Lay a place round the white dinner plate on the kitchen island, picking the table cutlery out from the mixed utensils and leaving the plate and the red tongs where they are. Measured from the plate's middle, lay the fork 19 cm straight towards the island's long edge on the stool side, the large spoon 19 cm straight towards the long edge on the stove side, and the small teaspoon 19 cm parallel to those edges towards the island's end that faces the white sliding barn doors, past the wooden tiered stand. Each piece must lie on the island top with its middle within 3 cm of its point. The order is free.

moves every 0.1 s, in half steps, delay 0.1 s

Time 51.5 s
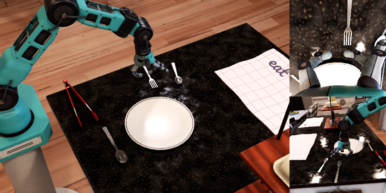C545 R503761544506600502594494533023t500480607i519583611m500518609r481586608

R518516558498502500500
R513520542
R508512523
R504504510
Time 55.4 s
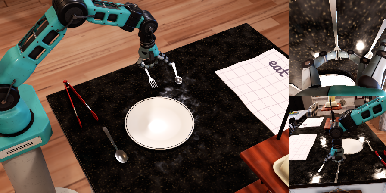C545 R506764555505600501595494531011t500486608i519586609m500512609r481584609

Rt500496500r500501500
hold
hold
R498520500
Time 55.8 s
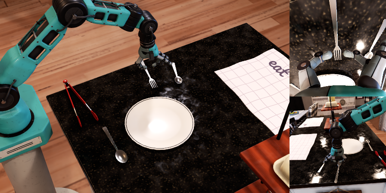C545 R506764555505600501595495531023t500481607i519586608m500518609r481586608

R498542500
R498554500
R498550500
R498540502
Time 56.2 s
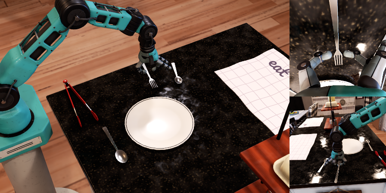C545 R505773555505600501595495531023t500480608i519586608m500518609r481586609

R500528502
hold
R502506500
R502506500
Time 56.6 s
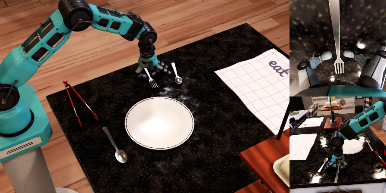C545 R505777555505600501595495531023t500480606i519586608m500518609r481586609

Rt500500502
Rt500502501m500498500
Rt500505501m500495500
hold
Rm500495500
Rm500495500
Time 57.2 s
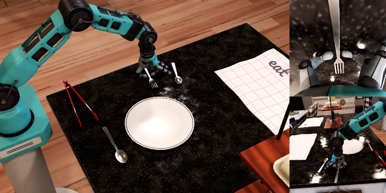C545 R505777555505600501595495531015t500484606i519586608m500514609r481586609

Rt500502501m500495500
R500504500t500502501m500495500
R502494500t500503501m500495500
R502484502t500501501m500500501
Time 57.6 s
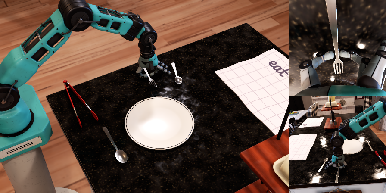C545 R505777555505600501595495531009t500485607i519586608m500509609r481586609

R502478500i500499501m500498498
R500478500t500501498i500496504m500496496r500497503
R500476500t500503498i500495504m500494497r500494505
R502472502t500501500i500501499m500500501r500501499
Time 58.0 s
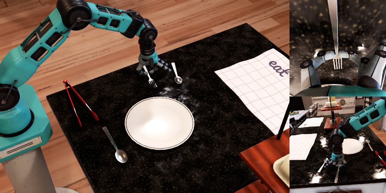C545 R506772555505600501595495531004t500487606i519583611m500505607r481583611

R502468502t500504501m500499502
R502468502t500504501m500498502
R502478502t500505501
Rt500505500
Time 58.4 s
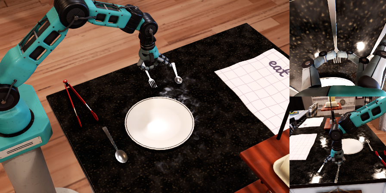C545 R506766555505600501595494531000t500490608i519586609m500504609r481586609

Rt500505500
Rt500500499
Rt500500499i500499500m500497498r500499501
R500494498t500497499m500501499
R500488498t500492500i500501500m500509500r500499500
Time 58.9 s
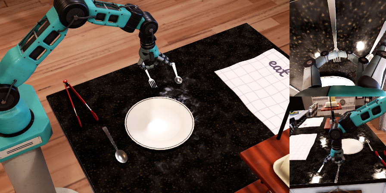C545 R506766555505600501595495531000t500492608i519585609m500504609r481586609

R500490498t500489501m500514500r500500499
R500496500t500490500r500501499
Rt500494500m500508500
hold
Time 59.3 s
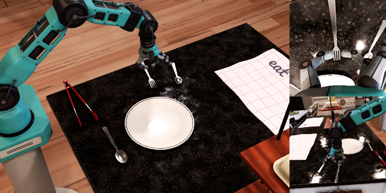C545 R506764555505600501595494531019t500482608i519586608m500516609r481586608

hold
R500522498
R497544496500502500500
R497554494
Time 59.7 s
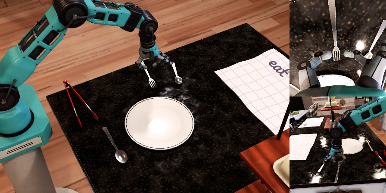C545 R506767555505600501595495531023t500480608i519586608m500519609r481586608

R497548496
R498538498
R500526500
R500516500
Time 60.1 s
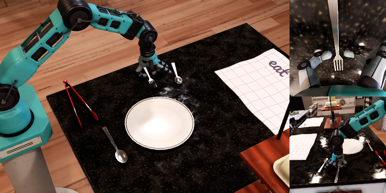C545 R505776554505600501595495530024t500480608i519586608m500519609r481586608

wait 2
R502506500t500501501m500498500
Rt500504501m500495500
hold
Rm500495500
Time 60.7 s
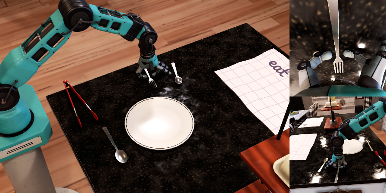C545 R505777554505600501595495530019t500482606i519586608m500516609r481586608

R500504500t500503501m500495500
R500494500m500495500
R500484500t500502501m500495500
R500478500t500503501m500495500
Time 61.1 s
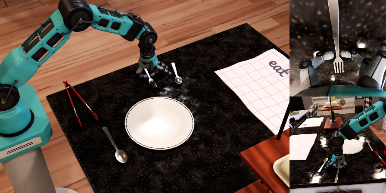C545 R505777554505600501595495530012t500485607i519586608m500511609r481586608

R500476500t500504500m500495500
R500474500t500504500m500495500
R500472502t500505500m500496500
R502470502m500497500
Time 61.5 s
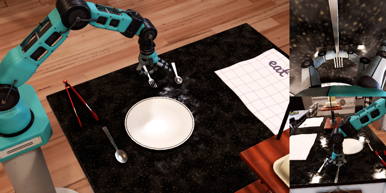C545 R505771554505600501595494530002t500488608i519586608m500505609r481586608

R502470502t500505500
R502482500t500505500
Rt500505500
R500500500t500502498i500499501m500496497r500499501
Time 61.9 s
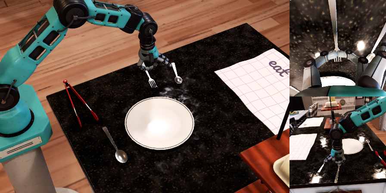C545 R506766554506600501595494530000t500492608i519586608m500504610r481586608

Rt500503497i500495504m500493496r500495504
R500498500
R500492500t500499499i500497502m500499498r500497502
R500486502t500492500i500502499m500508500r500502499
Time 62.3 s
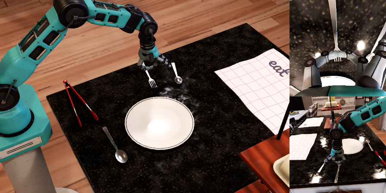C545 R506766554505600501595495530000t500493608i519582612m500503609r481582612

R500490502t500488500i500504497m500514500r500504497
Rt500489500m500513500r500504497
Rm500509500
Ri500501499
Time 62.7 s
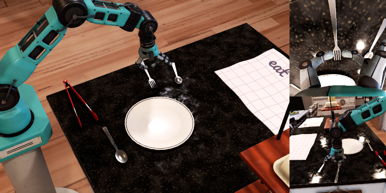C545 R506764555505600501595494530020t500482608i519585609m500517609r481586608

hold
R500504498
R500520498
R500540498
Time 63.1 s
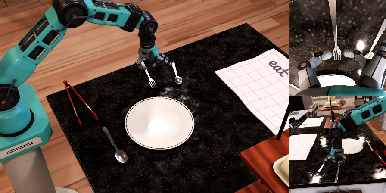C545 R506765554505600501595494530023t500480607i519586609m500518609r481587608

R500548500
R500546500
R500538500
R500528500
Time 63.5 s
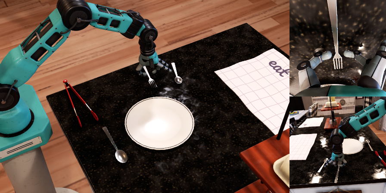C545 R506775554505600501595495530024t500480608i519586609m500518609r481587608

hold
R500504500
hold
Rt500500501
Rt500502501m500498500
Rt500505501m500495500
hold
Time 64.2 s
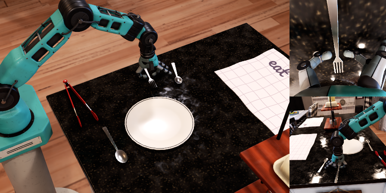C545 R506777554505600501595495530020t500481607i519586609m500517609r481586608

Rm500495500
Rt500503501m500495500
Rm500495500
Rt500503501m500495500
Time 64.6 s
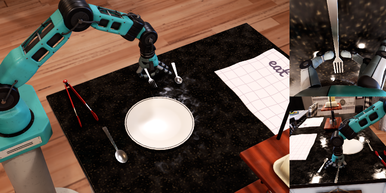C545 R506777554505600501595495530011t500485607i519586609m500511609r481586608

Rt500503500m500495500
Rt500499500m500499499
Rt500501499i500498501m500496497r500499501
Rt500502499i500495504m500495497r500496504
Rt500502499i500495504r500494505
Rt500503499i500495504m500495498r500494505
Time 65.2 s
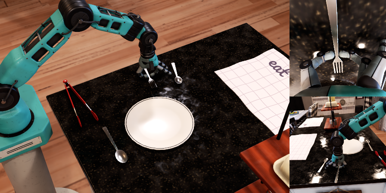C545 R506777554505600501595495530008t500486607i519583611m500509608r481584610

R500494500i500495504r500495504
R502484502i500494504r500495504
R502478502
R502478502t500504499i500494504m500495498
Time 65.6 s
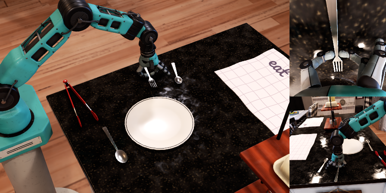C545 R506774554505600501595494530007t500486607i519576616m500508609r481578616

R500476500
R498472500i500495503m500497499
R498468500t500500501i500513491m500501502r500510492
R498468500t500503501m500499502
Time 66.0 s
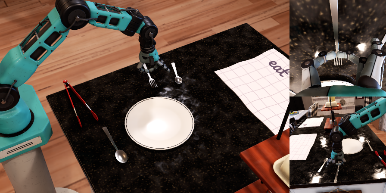C545 R506769554506600501595494530000t500489607i519572619m500503607r481577616

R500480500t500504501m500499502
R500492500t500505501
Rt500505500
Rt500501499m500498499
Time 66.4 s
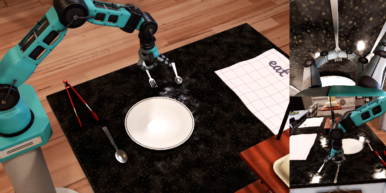C545 R506766554505600501595494530000t500492608i519586609m500504610r481586609

R500504500t500501498i500499500m500496497r500499500
R502516502t500498499m500500498
R502530502500502500500t500492500i500501500m500508500r500500499
R502540502t500489501m500514500
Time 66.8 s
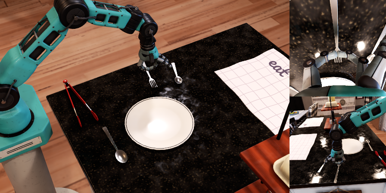C545 R506768555505600501595495530000t500491608i519584609m500504609r481585609

R502546500500502500500t500490500m500513500r500501500
R502540500t500493500r500499501
R502528500m500504500r500500501
R500514500
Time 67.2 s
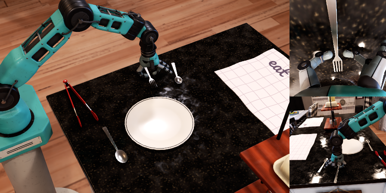C545 R506776555505600501596495529021t500481608i519586608m500517609r481585609

Rr500501499
R500506500
hold
Rt500501502m500499500
Rt500504502m500495500
hold
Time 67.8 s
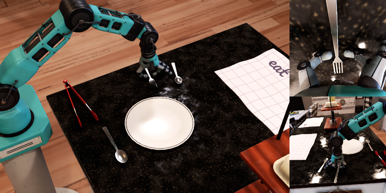C545 R506777555505600501596495529022t500481606i519586608m500518609r481586608

Rm500495500
R502506500t500503501m500495500
Rm500495500
Rt500502501m500495500
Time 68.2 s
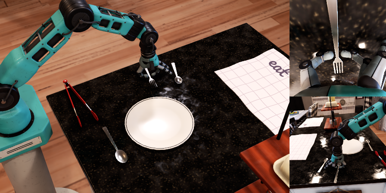C545 R506777555505600501596495529013t500484606i519586608m500512609r481586608

Rt500503501m500495500
R500504500t500498501m500500501
R500502500t500500501i500499501m500498498r500499501
R500500500t500502499i500495504m500496497r500496503
Rr500495504
Rt500503499i500495504m500495498r500495504
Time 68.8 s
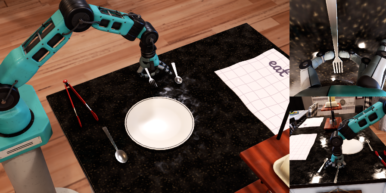C545 R506777555505600501596495529008t500485607i519583611m500509608r481583611

Ri500495504r500495504
Ri500495504r500495504
Ri500494504r500494504
Rr500494504
R498500500i500494504
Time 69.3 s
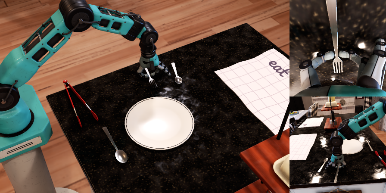C545 R506777555506600501596494529008t500485607i519578615m500508609r481578615

Rt500504499m500495498r500494503
R498500500
Ri500495503r500495503
R498500500
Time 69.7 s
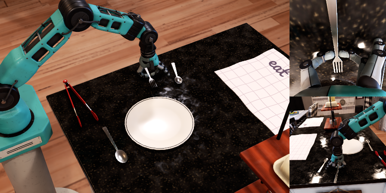C545 R506776555506600501596494529008t500486607i519576616m500508609r481575616

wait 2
Ri500495503r500496503
hold
R500498498
R498494498
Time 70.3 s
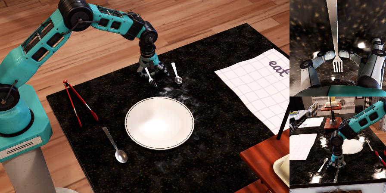C545 R506776555506600501596494529008t500486608i519574617m500509609r481574618

R498490500
R500484502
R500476502
R500470502
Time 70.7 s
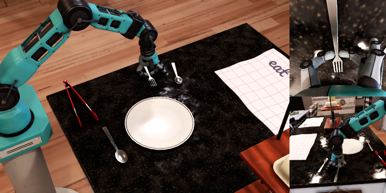C545 R506773555505600501596494529008t500486608i519570620m500509609r481571620

R500464502
R500464500
R502476500
R502490500
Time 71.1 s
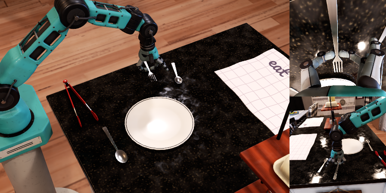C545 R506767555505600501596494529008t500486608i519570620m500509609r481570620

R500498500
hold
R502496500
R509480492
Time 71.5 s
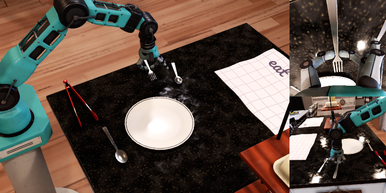C545 R506766555505600501596495529008t500486608i519570620m500509609r481570620

R517460483
R537452465501498496500
R556456450503494491500
R572474435502492489500
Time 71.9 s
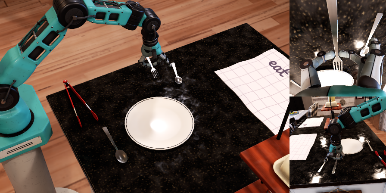C545 R512758550507600502595492530008t500486608i519570620m500509609r481570620

R577492428500490488500
R582502423500490486500
R583502425499490484500
R582502423499492484500
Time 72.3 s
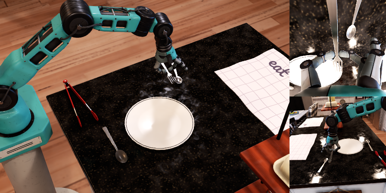C545 R529756535516599503592484536008t500486608i519570620m500509609r481570620

R580500424497492484500
R580500422495492485500
R580504422495490485500
R576518422496492487500
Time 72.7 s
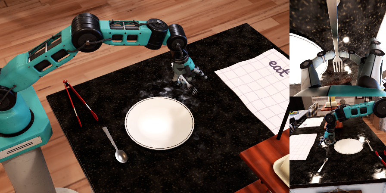C545 R544756521526597503588476542008t500486608i519570620m500509609r481570620

R567536430496494490500
R545554454495496495500
R526568473498496498500
R513564492498498502500
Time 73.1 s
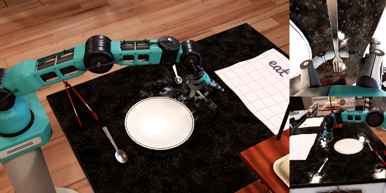C545 R558763507532595502584471547008t500486608i519570620m500509609r481570620

R508556497
R505540503
R502526502500500502500
R502512502
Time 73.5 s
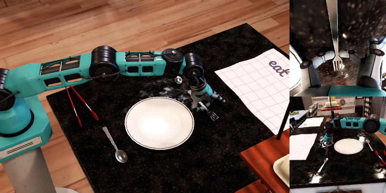C545 R560775506531595501584473548008t500486608i519570620m500509609r481570620

R500506500
hold
hold
R500504500m500496498
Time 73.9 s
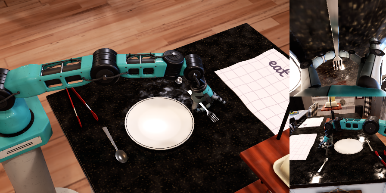C545 R560776506530595501584473548008t500486607i519570620m500509610r481570620

R500502500t500501499m500499499
R500500500t500499500m500501500
hold
R500496500t500498501m500501500
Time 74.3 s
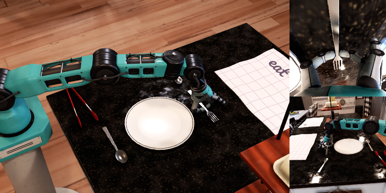C545 R560776506530596501584473548008t500487607i519570620m500509610r481570620

R500492500t500497500m500502500
R500482500500500498500t500496500i500504498m500505499r500504498
R500472502t500497500i500510494m500505499r500510494
R496452511502502498500t500499501i500510493r500511492
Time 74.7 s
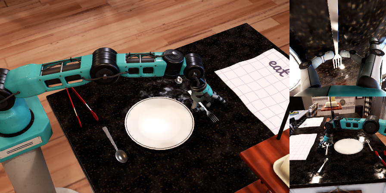C545 R560773506530595501584473548014t500484607i519572619m500512609r481573619

R488440524504504499500i500508494m500502500r500508493
R476442549505510503500r500506495
R463460571506514509500i500504497
R458478586506518513500r500504497
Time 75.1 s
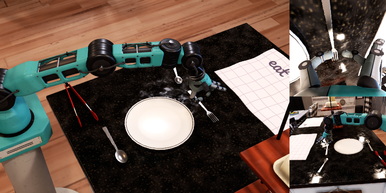C545 R556762513529596502586473543017t500483608i519579614m500515609r481580614

R456492590507518515500
R455500595507518517500i500503497r500503497
R455498593505518517500i500503497r500503497
R458502590503518516500i500503497r500503497
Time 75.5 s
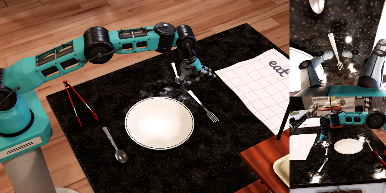C545 R547760532519598503594481530017t500483608i519582612m500515609r481582612

R461508584502518514500i500504496r500504496
R466510573502514512500
R472512563500510510500
R476514553499506508500
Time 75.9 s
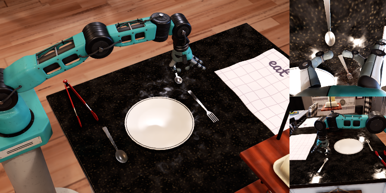C545 R539761548511599503598489519017t500483608i519582612m500515609r481582612

R480518540499502506500
R489510520
R495504509
hold
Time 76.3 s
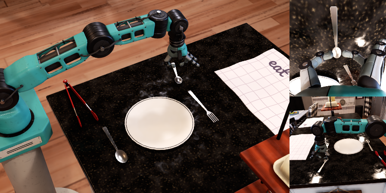C545 R535764556507600502598493517017t500483608i519582612m500515609r481582612

hold
R499524496500502502500t500499500m500502500
R499548494500504502500t500497500m500503500
R499556494498504502500m500503500
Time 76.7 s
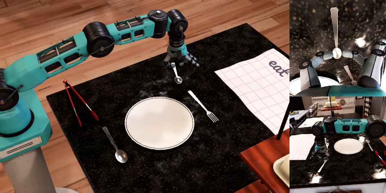C545 R535768556506600502599494516018t500483608i519582612m500516609r481582612

R499548494
R501538496
R504524497
R502512502
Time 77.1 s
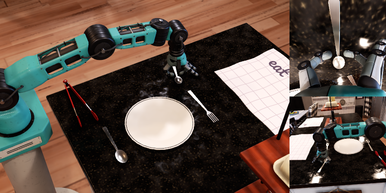C545 R535777555505600501599495514023t500481607i519582612m500518609r481582612

hold
hold
R500508500t500504501m500496500
Rt500506501m500495500
